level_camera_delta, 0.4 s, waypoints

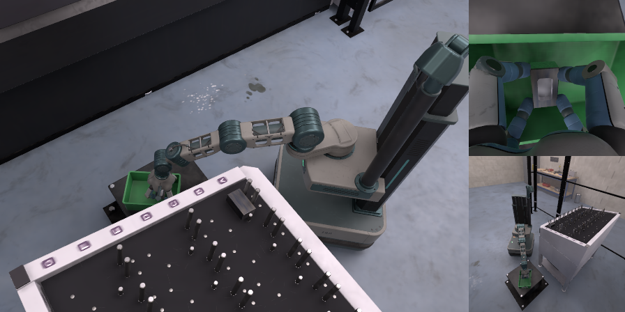R -245 1558 800, -15 99 1, -67 -11 73, 57, tips 0 -43 156, 33 0 157, 0 33 157, -43 0 157. Camera 1866, 4 84 54, 100 -5 0

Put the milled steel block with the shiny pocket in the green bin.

R499512500500500500485t500515496i480496492m498481493r523496492
